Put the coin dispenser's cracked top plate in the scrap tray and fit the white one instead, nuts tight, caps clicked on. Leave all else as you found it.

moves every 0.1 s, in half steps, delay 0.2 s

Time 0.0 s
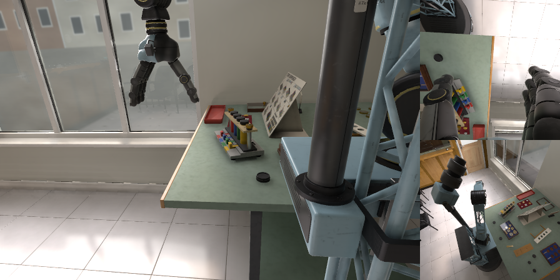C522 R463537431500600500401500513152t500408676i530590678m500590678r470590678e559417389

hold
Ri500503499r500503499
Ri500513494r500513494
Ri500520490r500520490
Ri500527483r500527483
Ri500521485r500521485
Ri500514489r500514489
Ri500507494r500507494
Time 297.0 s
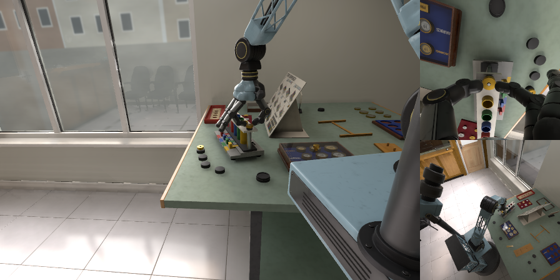C522 R535576471499600500400499508021t500475658i530617663m500520660r470616664e579426400

R500500500500586500500
R500500500500552500500
hold
hold
Rt500505498i500499502m500494497r500503497
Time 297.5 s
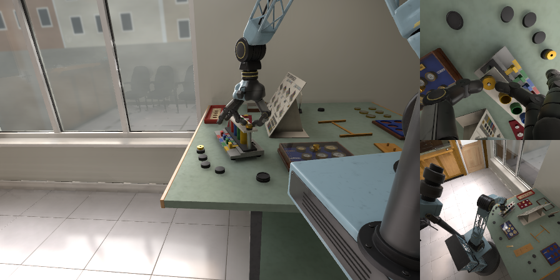C522 R535576471499600500417499555021t500475658i530616663m500520660r470616664e573426397

Rt500504499i500499501m500495498r500502498
Rt500501499i500499500m500498499r500501499
R501502498500498500500t500499500i500501499m500501500r500502499
Ri500501499
R501500498500490500500t500498500i500501499m500501500
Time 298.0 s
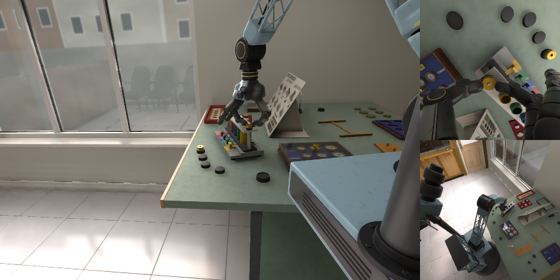C522 R535576471499600500416499554022t500475658i530616664m500520660r470613667e573426397

R500500500500458500500t500498500m500502500
R500500500500424500500t500496500m500504500
R500500500500408500500t500497500i500502499m500505500r500502498
R500500500500406500500t500499500i500505497r500505496
R500500500500408500500i500506496r500507494
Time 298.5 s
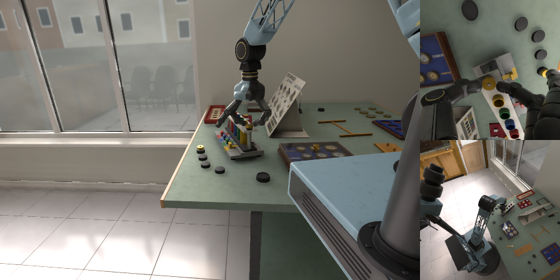C522 R535576471499600500400499508029t500471658i530617663m500524660r470616664e578426400

R501500498500408500500t500501500i500504496r500506495
R501500498500406500500i500502498r500503497e527504513
R501500498500406500500i500502498r500503497
R501500498500408500500r500503497
R503500499500408500500r500505496
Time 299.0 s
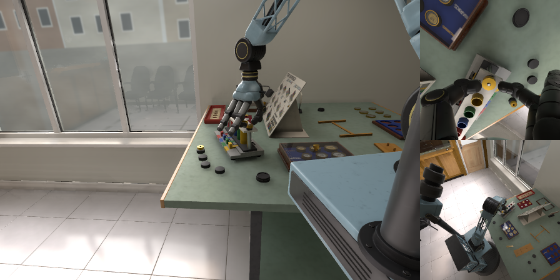C522 R534576470500600500432500427030t500472658i530621661m500526660r470621660e586427404

R502500501500408500500i500504496
R502500501500408500500r500503497
R502500501500408500500
R503500499499414502500i500504496
R500500500499446502500
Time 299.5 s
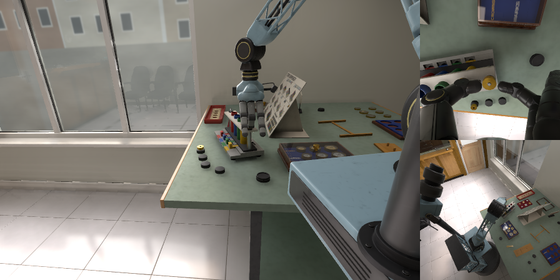C522 R535576470501600500514500401030t500472658i530622659m500526660r470625657e597430409

R500500500
hold
hold
Rt500502500i500503497m500498500
R501500498500502500500t500505500m500495500
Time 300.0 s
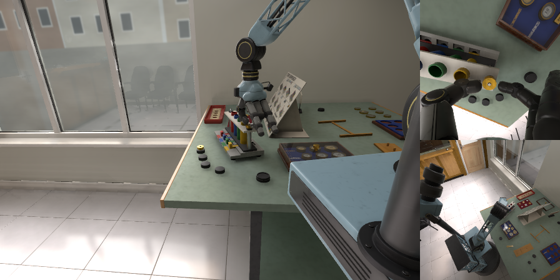C522 R535576470500600499537499407030t500472658i530622660m500526660r470625657e600432411

R500500500501504498500
Rt500504500m500495500
R500500500500504500500t500498500m500495500
R501502498500510500500t500500499i500503497m500496499r500499501
R500502500500542500500t500502498i500501499m500496497r500496503
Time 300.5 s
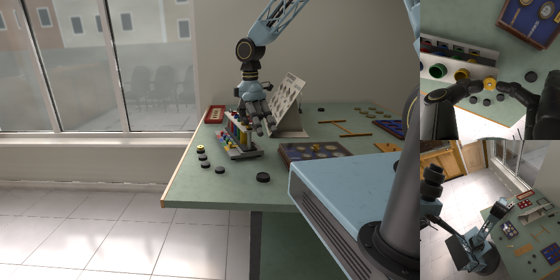C522 R535576470501600500534500406022t500475658i530621660m500521660r470625657e599431411

R498502499500576500500t500504499i500501499m500495498r500494505
R498500499500590500500t500504499i500501499r500494505
R498500499500592500500i500501499
R499500502500594500500m500496498r500497502
R499500502500594500500
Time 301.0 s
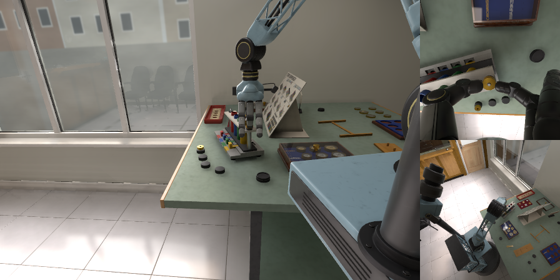C522 R535576470500600500470500405022t500475658i530618663m500520660r470618662e592429407

R499500502500592500500
R500500500500592500500
R500502500500592500500
R499502502500592500500
R499500502500594500500
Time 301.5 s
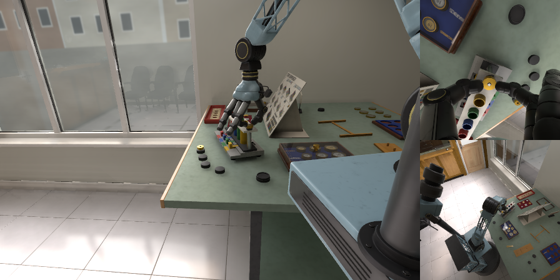C522 R535576471499600499407499464022t500475658i530617663m500520660r470617663e583427402

R500500500500594500500
R498502499500592500500e459498483
R500502500501586498500t500504498i500502499m500494498r500498502
R498500499501554498500t500505498i500501499m500493498
Rm500492497r500497503
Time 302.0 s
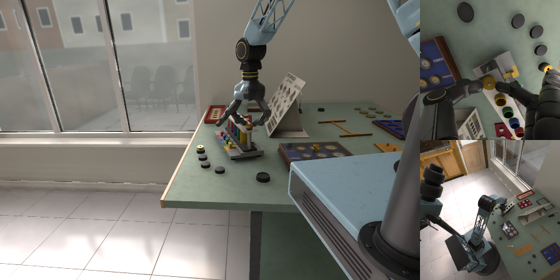C522 R535576471499600500413499549022t500475658i530618663m500520660r470616663e573426398

R500502500t500506497i500498501r500497502
Rt500507497i500496503m500491496r500497502
Rt500505498i500497502m500493497r500499501
Rt500502499i500501500m500497499r500501499
R500502500500496500500t500499500i500503498m500501500r500502499
hold
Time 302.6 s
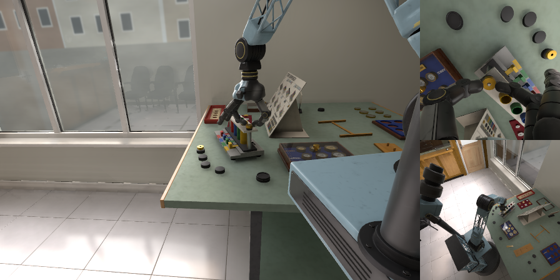C522 R535576471500600501417499555022t500475658i530615665m500520660r470613666e572425397

R502502501499490502500t500499500m500502500
R500502500498458499500t500498500
R500502500500424500500t500496500m500504500
R500500500500408500500t500496500m500503500
R503498499500406500500
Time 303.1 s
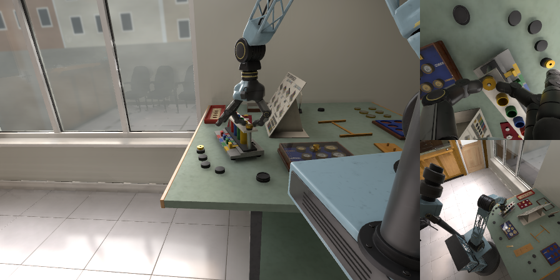C522 R534577471500600500404500526026t500473658i530618663m500522660r470615665e575426399

R501500498500406500500t500500501i500503497m500502500r500504496
R499500497500408500500t500501500i500505496r500507494
R501500498500408500500i500505495r500508493
R503500499500406500500i500504496r500506495
R503500499500406500500t500501500r500504497
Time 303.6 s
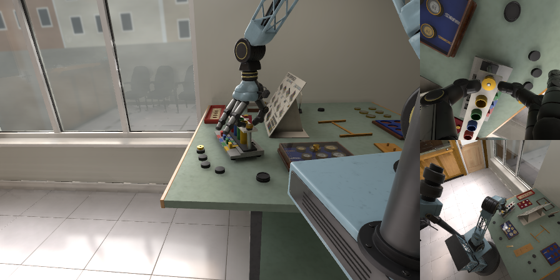C522 R535577470500600500419500441031t500471658i530623659m500525660r470620660e585427403

R502500501499408502500i500503497
R500500500499408502500i500503497
R502500501500408500500i500503497
R501500498500408500500i500503497
R501500498500414500500i500503497
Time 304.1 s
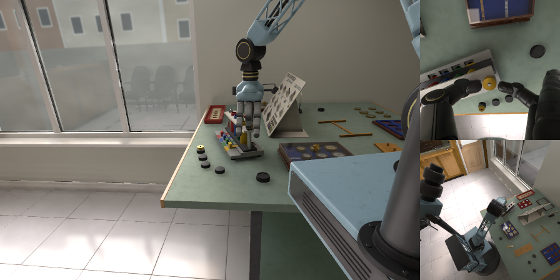C522 R535577470500600500505500400030t500472658i530618663m500526660r470625657e595430408

R502500501500448500500
R500500500500482500500
hold
Ri500506495
Rt500502500i500509492m500499500
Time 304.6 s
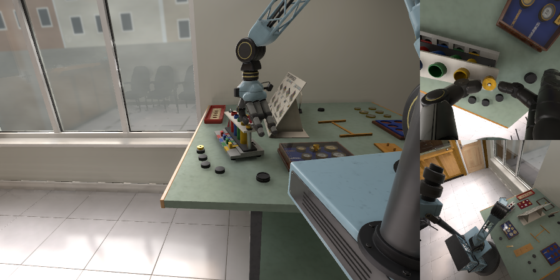C522 R535577470501600500537500407030t500472658i530616665m500526660r470625657e600432411

R500500500500502500500t500505500m500495500
R500500500500504500500
R500500500500504500500t500501500m500495500
R501500498500504500500t500498500m500495500
R501500498500504500500t500502498i500504497m500495498r500499501
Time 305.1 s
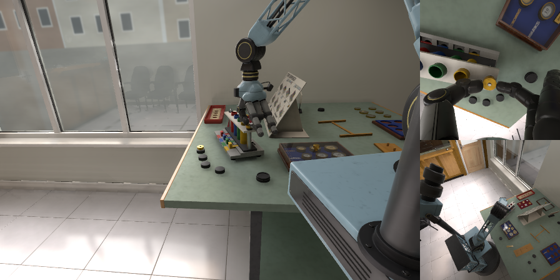C522 R535577471501600500535500406023t500475658i530620661m500522660r470625657e600432411

R500500500500510500500i500502498m500497498r500497502
R499500502500540500500t500505498i500501499m500496498r500497503
R499500502500576500500t500504499i500499501r500497502
R498500499500592500500t500504499i500496503r500495504e457486478
R500500500500594500500i500497503m500495498
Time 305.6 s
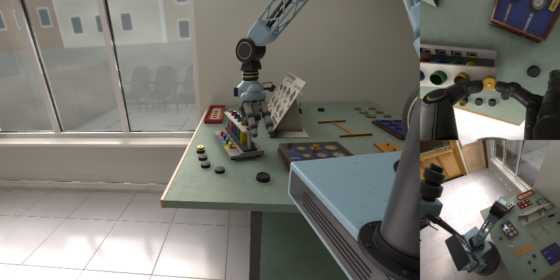C522 R535576470500600500495500400022t500475658i530621660m500520660r470620661e596430409

R500500500500592500500t500505498m500494497r500495504
R500500500500592500500i500497502m500493497r500496503
R498500499500592500500t500506498i500498502m500492497r500496503
R498500499500592500500i500498502r500497502
R500500500500594500500t500507497i500497502m500490496r500497502
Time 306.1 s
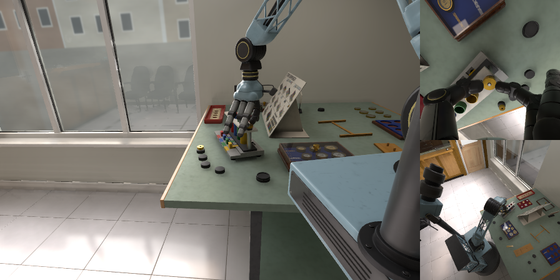C522 R535576471500600500425499434022t500475658i530616664m500520660r470614665e586427403

R500502500500594500500i500499500m500489495r500497502
R499502502500592500500t500508496m500488495r500497502
R500502500500592500500
R500502500500594500500t500509496i500505497m500487494r500497502
R500502500500588500500
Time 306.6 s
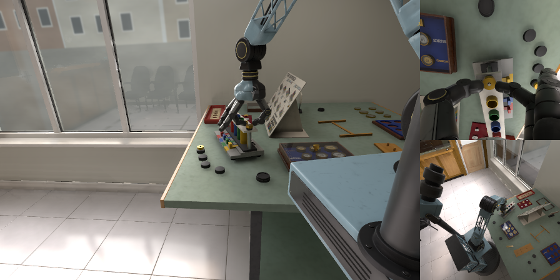C522 R535576471499600500401499516021t500476658i530611668m500520660r470610668e577426399

R502502501500554500500t500510495i500503498m500485492r500497502
Ri500499500m500484492r500497502
R502502501498502499500t500511495i500497502r500496502
Rt500511494i500497502m500483491
Rt500512494i500495503m500482491r500497501
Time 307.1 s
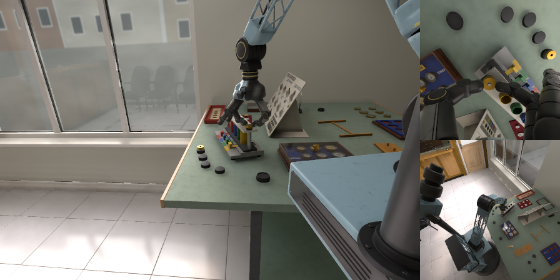C522 R535576471499600500417500555021t500476658i530612667m500520660r470606671e573426398

R500500500
Rt500513493i500495503m500481490r500498501
Ri500494503m500480489r500498502
hold
Rt500512493i500496502m500482490r500497501
Rt500505498i500501500m500492497r500499500
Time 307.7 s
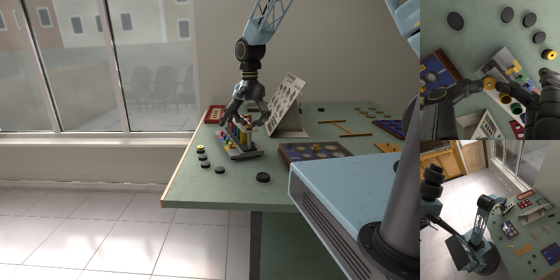C522 R535576471500600500416500555021t500476659i530604672m500520660r470602673e573426398

R502502501500498500500t500499500i500504498m500500501r500502499
Rm500501500
R502502501500496500500t500499500i500502499
R500502500500466500500t500498500m500502500
R501500498500430500500t500497500m500503500
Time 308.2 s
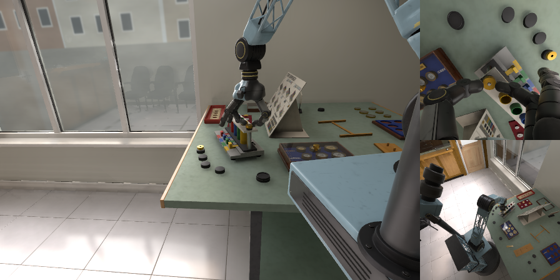C522 R535576471500600500415500553022t500475658i530606671m500521660r470603672e573426398

R501500498500410500500t500494500m500505500
R500500500500406500500t500496500i500501499r500501499
R498500499500408500500t500499500i500509494r500511493
R501500498500408500500i500513490r500515490
R501500498500408500500i500513490r500516489
